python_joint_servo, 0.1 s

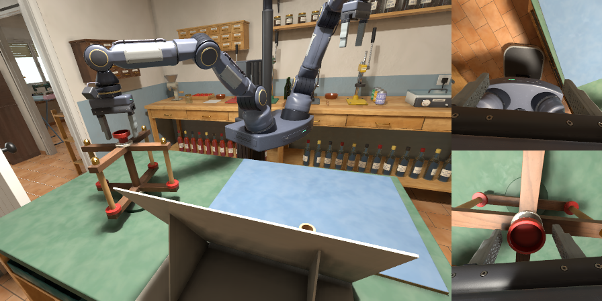R joints 75 33 -37 42 24 90 115, 59 -776 255, 0 0 -100, -56 -83 0, 74. L joints -46 27 2 60 -15 108 45, 378 -8 469, 0 0 -100, 0 -100 0, 110. Torso joints 593. Base. Camera 766 -880 459, -74 53 -42, 61 79 -7
right.servo_j([1.307, 0.577, -0.642, 0.725, 0.413, 1.567, 2.006])
right.gripper.move(0.074)
left.servo_j([-0.797, 0.466, 0.037, 1.042, -0.262, 1.888, 0.782])
left.gripper.move(0.110)
torso.move(0.593)
base.move(0.000, 0.000, 0.000)

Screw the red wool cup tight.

right.servo_j([1.322, 0.575, -0.641, 0.671, 0.417, 1.619, 2.015])
